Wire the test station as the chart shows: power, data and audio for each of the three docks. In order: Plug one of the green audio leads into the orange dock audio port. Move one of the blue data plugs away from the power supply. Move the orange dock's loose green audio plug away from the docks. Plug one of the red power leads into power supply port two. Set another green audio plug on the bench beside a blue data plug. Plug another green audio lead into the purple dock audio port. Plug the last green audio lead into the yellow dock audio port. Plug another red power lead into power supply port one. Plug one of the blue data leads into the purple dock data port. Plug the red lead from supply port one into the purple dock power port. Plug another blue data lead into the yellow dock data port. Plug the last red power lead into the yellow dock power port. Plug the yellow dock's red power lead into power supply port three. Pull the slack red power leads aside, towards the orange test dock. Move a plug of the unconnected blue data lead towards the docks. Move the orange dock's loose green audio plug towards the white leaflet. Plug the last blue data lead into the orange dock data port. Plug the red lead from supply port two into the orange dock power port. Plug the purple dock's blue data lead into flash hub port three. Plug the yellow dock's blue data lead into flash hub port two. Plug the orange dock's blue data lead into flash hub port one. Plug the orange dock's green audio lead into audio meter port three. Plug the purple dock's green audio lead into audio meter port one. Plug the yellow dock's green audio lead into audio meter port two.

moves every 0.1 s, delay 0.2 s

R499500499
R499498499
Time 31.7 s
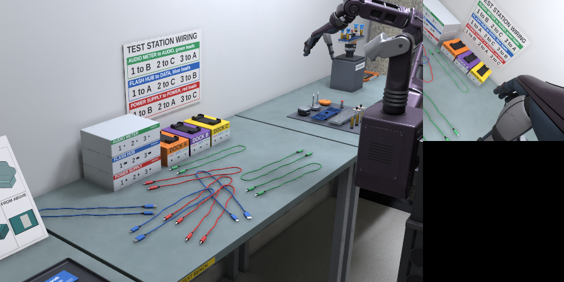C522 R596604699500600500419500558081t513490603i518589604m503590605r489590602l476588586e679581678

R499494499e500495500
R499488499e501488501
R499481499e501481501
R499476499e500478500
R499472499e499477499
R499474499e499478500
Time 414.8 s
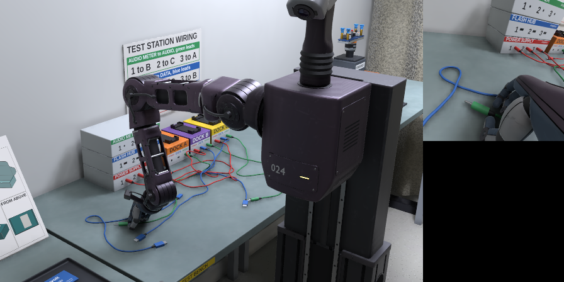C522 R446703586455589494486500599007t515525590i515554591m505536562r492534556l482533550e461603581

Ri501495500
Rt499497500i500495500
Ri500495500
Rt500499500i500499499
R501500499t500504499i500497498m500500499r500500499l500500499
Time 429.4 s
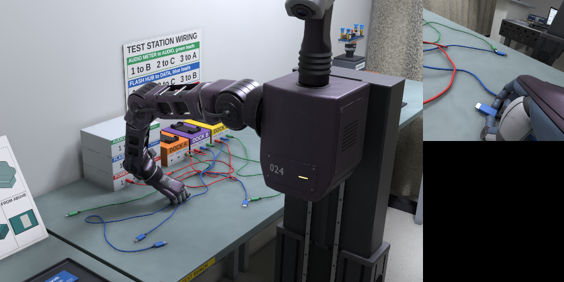C522 R479703627517589542593500462004t515527590i515550592m506536562r492534555l482532550e464610583

Rt500504498i500496497m500500497r500500497l501500498
Rt500505498i501495497
R501500498t500503499i501496499m500500497l500500498
Rt500502500i500498500m500500497r500500498l500500498
hold
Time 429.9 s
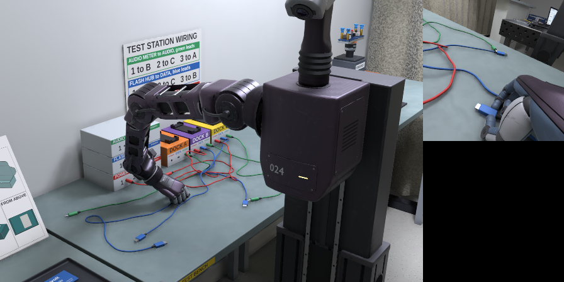C522 R479703627517589542593500462003t515527590i515548591m506536560r492534553l483533549e464610583

Ri500498499l500501498
R501499499t500505498i501495497m500501498r500501498
R501497499t500507497i501494496m500500498l500501498
R501492499i501494497m500500498r500500498
R500484499t500503499i500497499m500500498r499501498l500501498
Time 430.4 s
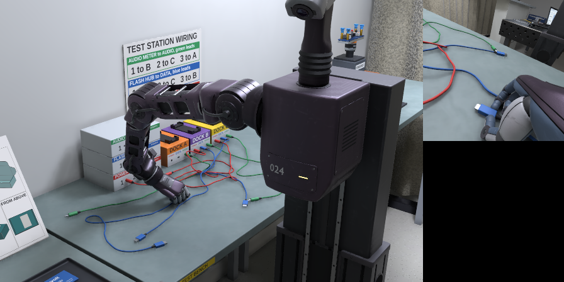C522 R480703627517589542593500462003t515527590i515548591m506536557r492534551l482534546e464610583

R500477499i501497499m500501499
R500471499
R501471498
R501477498i500496498
R501487499l500500501
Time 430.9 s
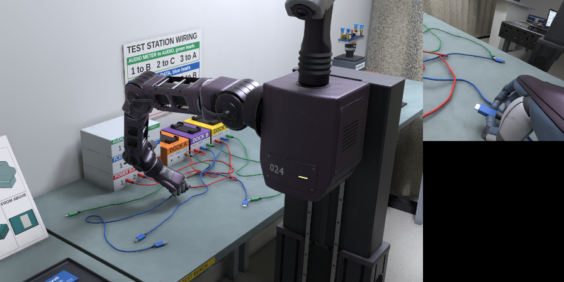C522 R480695627517589542593500462003t515527590i516548592m506537554r491535548l482535544e462601583

R500494499
hold
hold
hold
B498499500
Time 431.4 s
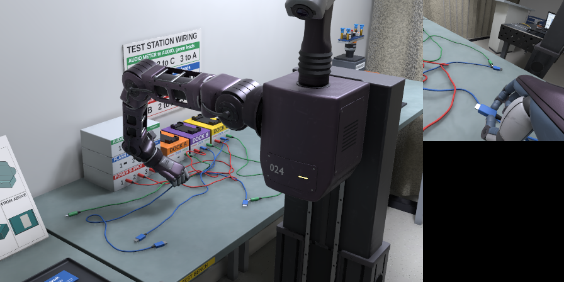C522 R480688627517589542593500462003t515527590i515548592m506537554r491535548l482535544e461594582

B490498500
B479496500
B468493500
B459491500
B451489500
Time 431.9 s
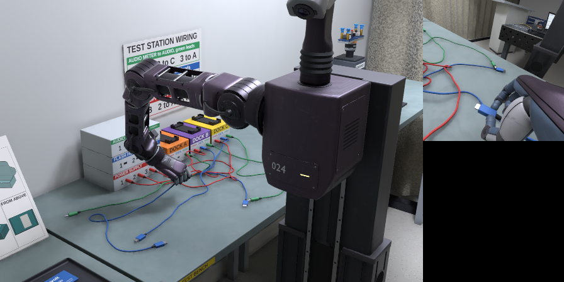C522 R482688632517589542593500462003t515527590i515548592m506537554r491535548l482535544e464595586

B445488499
B441487499
B440487500
B440487500
B443488500
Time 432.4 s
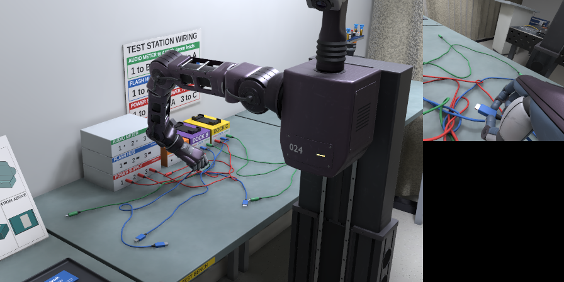C522 R496688659517589542593500462003t514527590i515548592m506537554r491535548l482535544e476595611

B449489500
B455490500
B462492500
B472494500
B483496499
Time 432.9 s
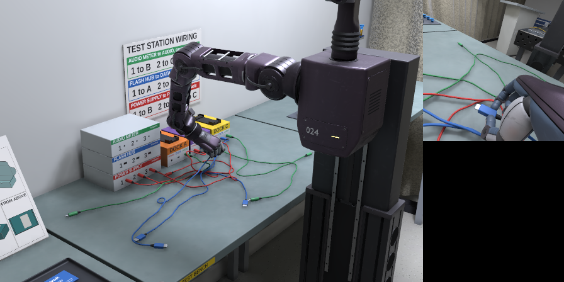C522 R509688685517589542593500462003t514527590i515548592m506537554r491535548l482535544e490594638

hold
hold
hold
hold
hold
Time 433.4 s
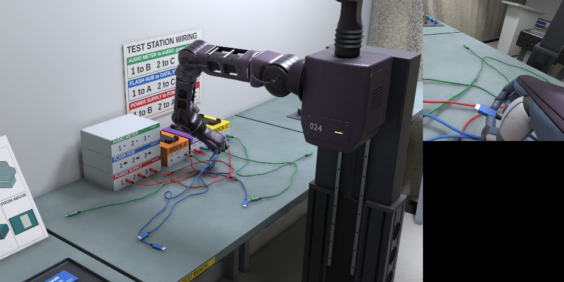C522 R512688690517589542592500462003t514527590i515548592m506537554r491535548l482535544e494594645

hold
hold
hold
R499499498500498500500
R498499498500496500500
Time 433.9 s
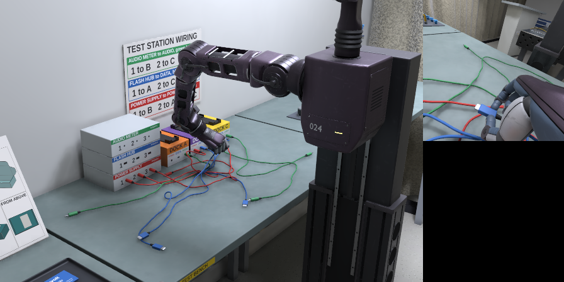C522 R512688690517589542592500462003t514527590i515548592m506537554r491535548l482535544e494595645

R497499497500492500500
R495498496500489500500
R493498496499485500500
R492498496499483500500
R492498496500482500500
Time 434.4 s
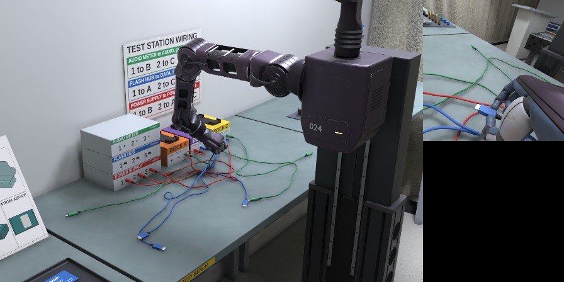C522 R510688690512589543597500474003t514527590i515548592m506537554r491535548l482535544e493593645

R491497495500481500500
R492497495499480499500
R491498495499480499500
R491498495499480500500
R492498496500481500500
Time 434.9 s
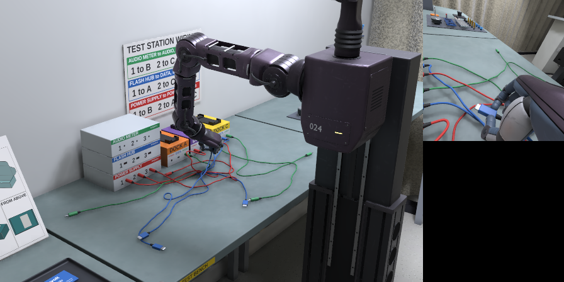C522 R505687688498590543600499508003t514527590i515548592m506537554r491535548l482535544e492588643

R491497496500481500500
R491498496500481499500
R491498496499481499500
R491498496499480499500
R491497496500480500500
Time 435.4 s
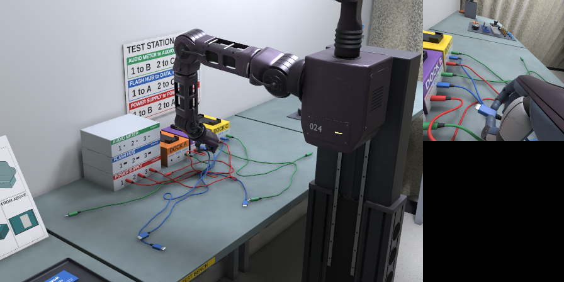C522 R500687686484591539591498541003t514527590i515548592m506537554r491535548l482535544e491585641

R492498496500481500500
R491500496500482499500
R490502498500483499500
R490506501500486500500
R490510503500490500500
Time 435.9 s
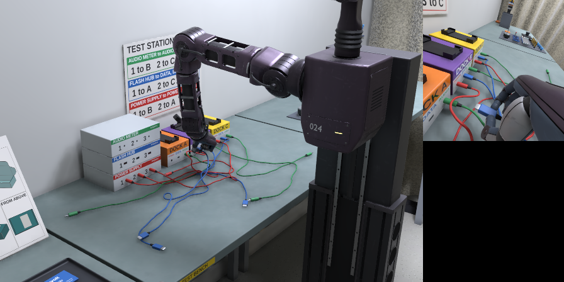C522 R494686685474591531572497569003t514527590i515548592m506537554r491535548l482535544e490583640

R489515505500493500500
R488518507
R489519508
R492516507t501503499
R494512504
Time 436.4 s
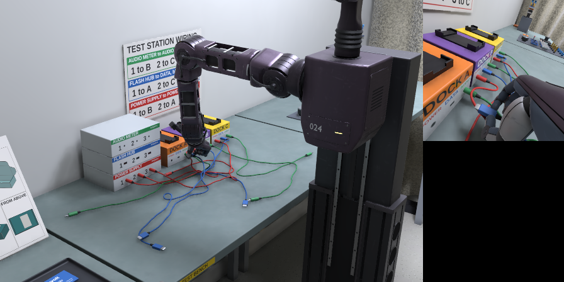C522 R488693687470591527562497578003t514527590i515548592m506537554r491535548l482535544e491589642

R497507502
R499503500
Rt500504499i501496498
hold
R500499499
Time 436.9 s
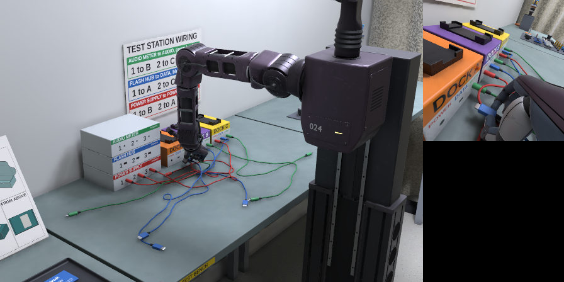C522 R486698689470591527562497578003t515527590i515548592m506537554r491535548l482535544e492595643

hold
hold
R499500501500499500500
R497500503
R494500505501498499500
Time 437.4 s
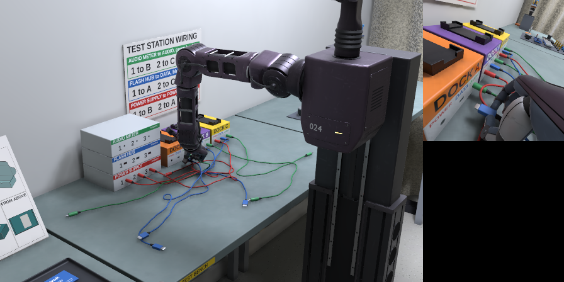C522 R486698689470591527562497578003t515527590i516548592m506537554r491535548l482535544e492596643

R492500506501498499500
R492500505
R493500504
R495500504
R496500503
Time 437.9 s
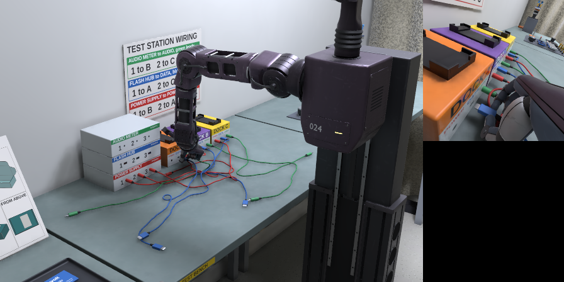C522 R482699692470591527560496580003t515527590i516548592m506537554r491535548l482535544e492597644

R497499502501499500500
R497499502t501505498i501495498
Rt501506498i501494497m500500499l501500499
Rt501507498i501493497r500501499
Rt501508497i501492496l500500499
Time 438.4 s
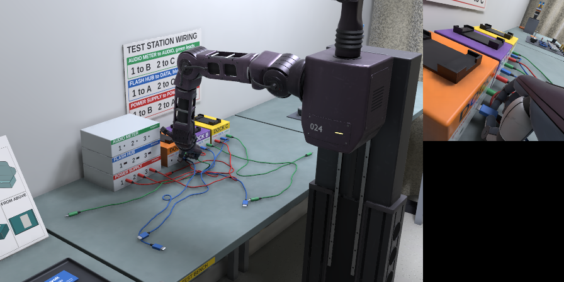C522 R481699694470591527560496580003t514527590i516548592m506537554r491535548l482535544e493598644

Rt502509497
Rt502509496i502491495
R499499500500501500500t503515492i503486491
R497499500499504500500t504523486i505479484
R496500501498505501500t504524484i504478482
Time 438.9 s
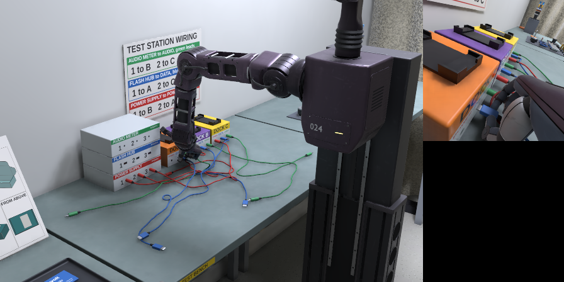C522 R481699694470591527560496580003t514527590i516547592m506537553r491536547l481535543e493598644

R495500501499505502500
R495499501499504501500t505524484
Rt506524484
Ri505476481
hold
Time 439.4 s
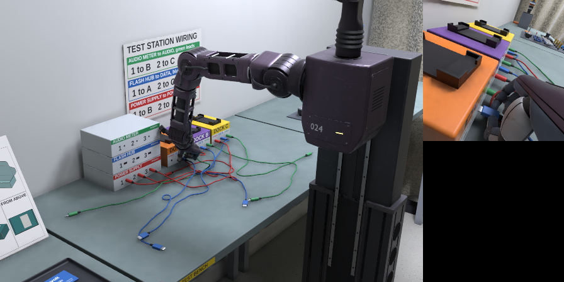C522 R480699694471592528566499575002t511529590i516548593m506537553r491536547l481535543e493599644

hold
hold
R495499501
R494498501t507524484i506475480m500501499r500500499
R492498501500501500500
R490497502
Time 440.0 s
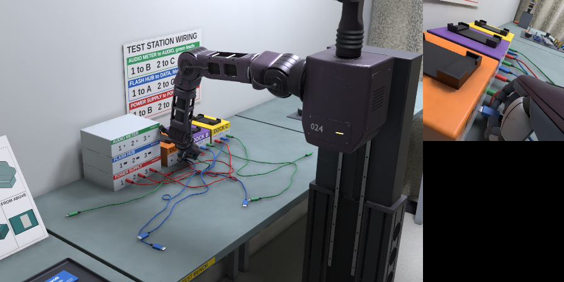C522 R480699694471592528566499575001t511529590i516548593m506537553r491536547l481535543e493599644

R489497502
R489496502t508524483i507474478
hold
R491497501
hold
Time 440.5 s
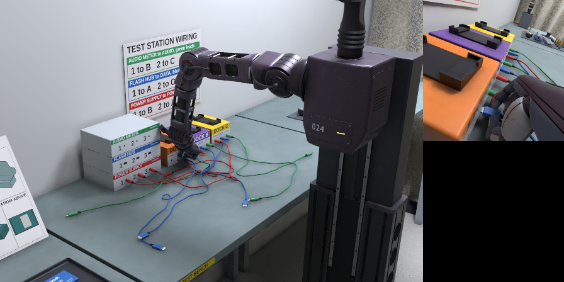C522 R479698695469591529566499575000t510531589i515549594m506538553r491536547l481535543e493599644

hold
R491497500497501498500
R491497500496501499500
R490496499495502501500
Rt509521485
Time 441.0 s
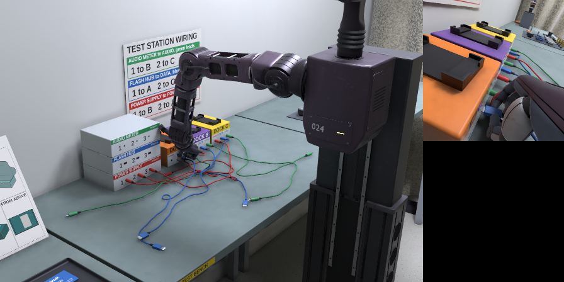C522 R479698694468591528565500576000t510532589i515550594m506538553r491536547l481535543e493599644

R491497499497502498500
R492498500500502495500
R492498500502502493500
R492499500504502491500
R491500500
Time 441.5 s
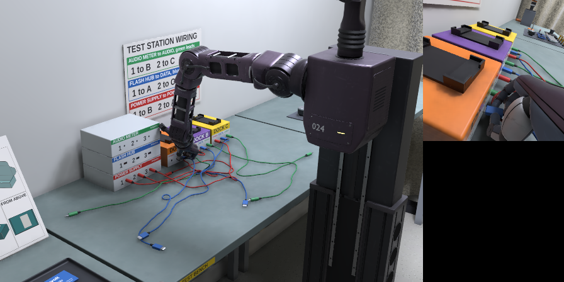C522 R478698694466590528565501576000t510533589i515551594m506538553r491536547l481535543e493598644

R491500501500502495500
R491500501497502497500
R491499501496502498500
R492499501496503498500
hold
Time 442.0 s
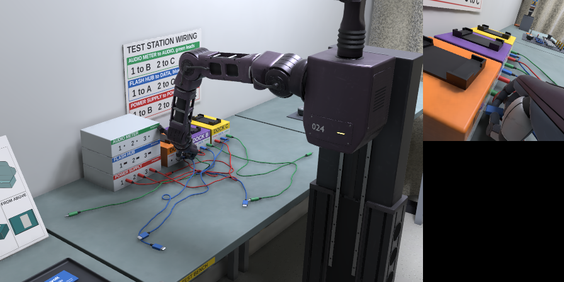C522 R478698694469590530565497576000t511533589i514552594m506538553r491536547l481535543e493599644

hold
R491499501495502498500
R491499500494502499500
R490499499493503500500
R490499499493503501500
R490499500496503498500
